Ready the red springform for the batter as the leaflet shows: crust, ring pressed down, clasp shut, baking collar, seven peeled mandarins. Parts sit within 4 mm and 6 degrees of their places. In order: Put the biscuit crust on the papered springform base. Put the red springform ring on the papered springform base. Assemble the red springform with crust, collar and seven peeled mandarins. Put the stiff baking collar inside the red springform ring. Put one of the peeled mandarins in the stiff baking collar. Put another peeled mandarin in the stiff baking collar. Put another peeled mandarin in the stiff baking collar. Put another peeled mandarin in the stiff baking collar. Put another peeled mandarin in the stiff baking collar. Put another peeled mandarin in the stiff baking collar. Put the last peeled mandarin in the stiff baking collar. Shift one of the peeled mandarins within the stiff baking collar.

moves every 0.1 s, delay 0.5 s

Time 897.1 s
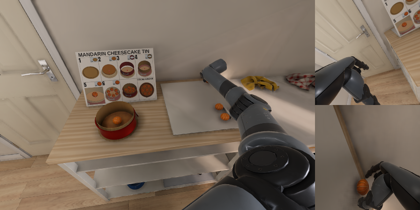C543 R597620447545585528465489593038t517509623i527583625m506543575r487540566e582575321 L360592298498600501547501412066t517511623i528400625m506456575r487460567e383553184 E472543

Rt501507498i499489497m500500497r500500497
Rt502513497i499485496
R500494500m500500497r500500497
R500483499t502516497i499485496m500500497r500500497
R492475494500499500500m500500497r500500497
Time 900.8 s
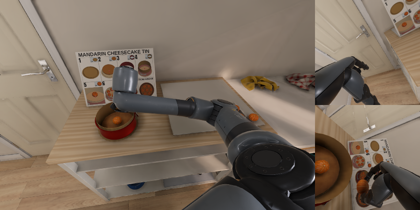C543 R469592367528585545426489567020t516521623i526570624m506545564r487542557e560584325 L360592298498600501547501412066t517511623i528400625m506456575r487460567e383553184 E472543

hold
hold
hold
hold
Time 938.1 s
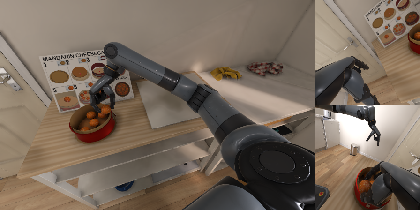C543 R449592341510595472404502471019t516523623i526571625m506545563r486543556e542571330 L360592298498600501547501412066t517511623i528400625m506456575r487460567e383553184 E472543

R501503500
hold
hold
R500499500
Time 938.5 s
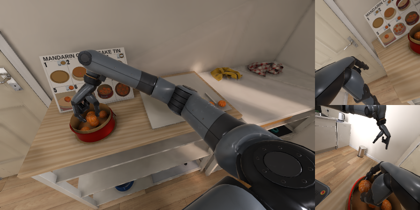C543 R434598334516595475411502454019t516523623i526571625m506545563r486543556e528570327 L360592298498600501547501412066t517511623i528400625m506456575r487460567e384553184 E472543

hold
R501506500
R502517499
R502526498
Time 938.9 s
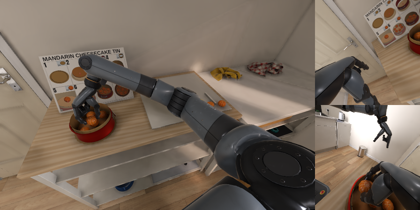C543 R433602334515595475412502453019t516522623i526571625m506545563r486543556e527572327 L360592298498600501547501412066t517511623i528400625m506456575r487460567e383553184 E472543

R501531499e503511497
R500529500e501509497
R500522501e500506498
R500514501e500504498
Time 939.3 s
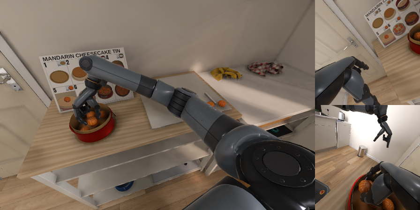C543 R433604334515596475412502453019t516522623i526571625m506545563r486543556e527572327 L360592298498600501547501412066t517511623i528400625m506456575r487460567e383553184 E472543

R501506501
R501502500
hold
hold
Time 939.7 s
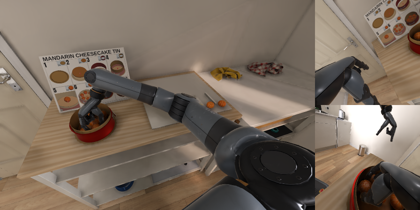C543 R433616333515595474412502453019t516523623i526571625m506545563r486543556e528577325 L360592298498600501547501412066t517511623i528400625m506456575r487460567e383553184 E472543

hold
Rt501508499i499493499
Rt501500500i500499500
Rt500499500i500501500
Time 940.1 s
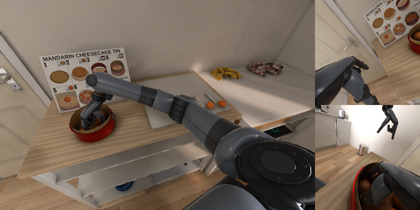C543 R434619334515596475412502453019t516522623i526571625m506545563r486543556e528578325 L360592298498600501547501412066t517511623i528400625m506456575r487460567e383553184 E472543

R500500500t500499500i500501500
Rt500499500i500502500
Rt500498500i500502500
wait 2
R500493500t500498500m500499505r500498504
R500482499m500500506r500499505
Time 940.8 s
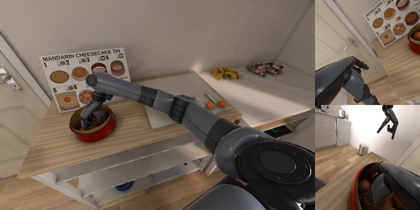C543 R434619334515596475412502453023t516520624i526574625m506545563r486543556e528578325 L360592298498600501547501412066t517511623i528400625m506456575r487460567e383553184 E472543

R501470500m500500506r500499505
R503460502501501500500t501500500m500500506r500499506
R511460508502506501500m500499505
R524470518503512502500m500499504r500499504
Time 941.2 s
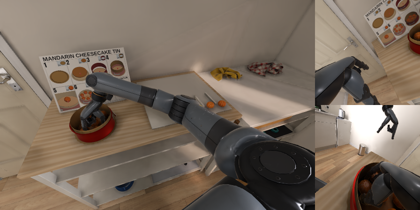C543 R434619334515596475412502453025t516519624i526575625m506545563r486543556e528578325 L360592298498600501547501412066t517511623i528400625m506456575r487460567e383553184 E472543

R532481526504515503500
R533488530504516503500m500500501
R532491529504517502500r500500501e540498503
R532492528505517501500
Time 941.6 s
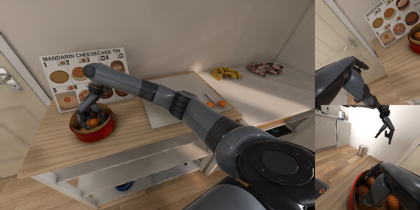C543 R434607334515596475411502454026t516517624i526576625m506545570r487541562e529574327 L360592298498600501547501412066t517511623i528400625m506456575r487460567e383553184 E472543

R533492528505517501500
R533491529505516501500
R532492528505516501500
R531493527506516501500
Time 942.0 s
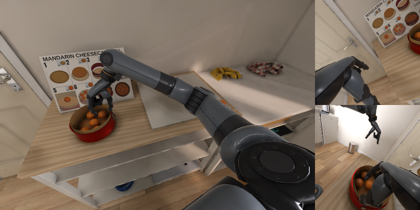C543 R444598343507597478404500471026t517517624i526576625m506544574r487540566e545573330 L360592298498600501547501412066t517511623i528400625m506456575r487460567e383553184 E472543

R531495526506517500500
R532495524505517499500
R533494523505516499500
R533494521506516499500
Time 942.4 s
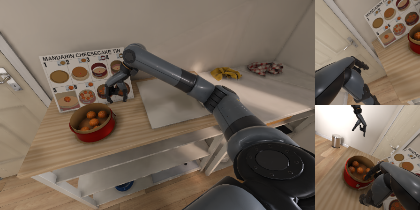C543 R459593358499599486400499500026t517517624i526576625m506544575r487540567e562572329 L360592298498600501547501412066t517511623i528400625m506456575r487460567e383553184 E472543

R533496519506517499500
R533497518505517498500
R534497517505516498500e523489489
R535497516505516497500
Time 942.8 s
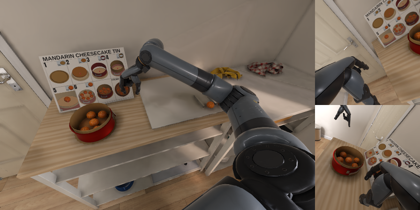C543 R473591371496600495403498525026t517517624i526576625m506544575r487540567e574570326 L360592298498600501547501412066t517511623i528400625m506456575r487460567e383553184 E472543

R536498515505517497500
R536499514505517497500
R535500512504516497500
R535501510504516496500
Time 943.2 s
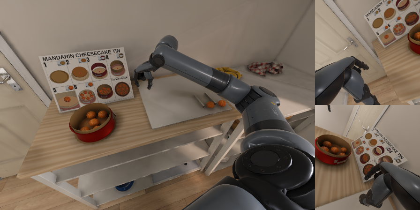C543 R488589380498600504413496549026t517517624i526576625m506544575r487540567e585567321 L360592298498600501547501412066t517511623i528400625m506456575r487460567e383553184 E472543

R535501507504517496500
R536501504504517496500
R537502502504517495500
R538503502503517495500
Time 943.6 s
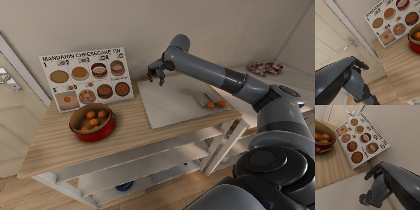C543 R505588388504599511428495569026t517517624i526576625m506544575r487540567e595563316 L360592298498600501547501412066t517511623i528400625m506456575r487460567e383553184 E472543

R538504503502516495500
R538505504502516495500
R538505502503517495500e508484489
R539505498502517494500e508479488
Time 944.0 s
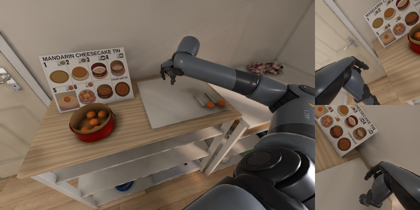C543 R521588392512598515447494585026t517517624i526576625m506544575r487540567e602558310 L360592298498600501547501412066t517511623i528400625m506456575r487460567e383553184 E472543

R539506496502517494500e506480489
R538508495501517494500e506487490
R539510495501517494500e503486492
R540510495501516494500e502484492
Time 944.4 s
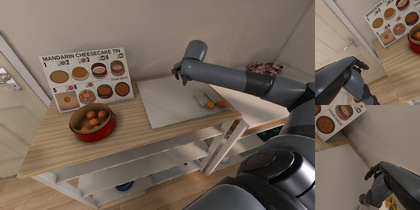C543 R539590394523596515470493595026t517517624i526576625m506544575r487540567e607553304 L360592298498600501547501412066t517511623i528400625m506456575r487460567e383553184 E472543

R540509494500516494500e501484493
R541508493499517494500
R541509492499517494500
R542510492499517494500
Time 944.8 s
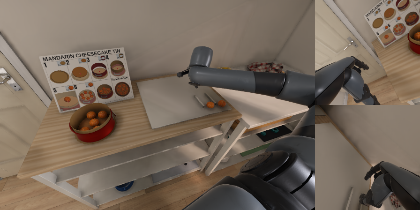C543 R557593392534593510495491599026t517517624i526576625m506544575r487540567e610545299 L360592298498600501547502412066t517511623i528400625m506456575r487460567e383553184 E472543

R541510494499516495500
R539512494499515495500
R531514495499513496500
R520515497499508497500
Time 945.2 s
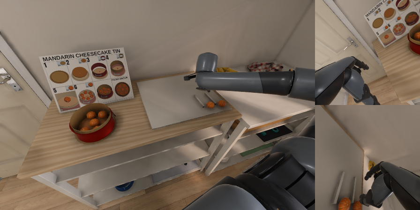C543 R576597389544590500519490598026t517517624i526576625m506544575r487540567e610538296 L360592298498600501547501412066t517511623i528400625m506456575r487460567e383553184 E472543

R510512498499504498500
R503507498
hold
R500501499
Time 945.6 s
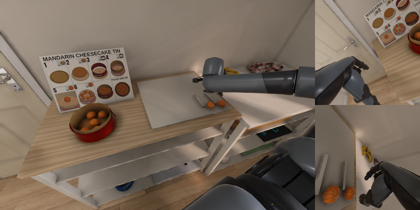C543 R594602386549586488542489590026t517517624i526576625m506544575r487540567e610535295 L360592298498600501547501412066t517511623i528400625m506456575r487460567e383553184 E472543

hold
hold
hold
R499509500t500495500i501505500
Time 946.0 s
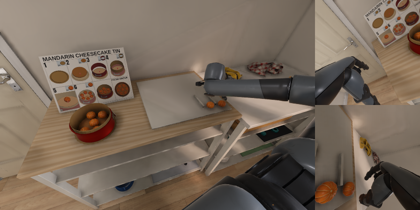C543 R600606384550585482549489587026t517517624i526576625m506544575r487540567e611541296 L360592298498600501547501412066t517511623i528400625m506456575r487460567e383553184 E472543

R499518499t500491500i501508500
R500524499
R500525500
R500521500
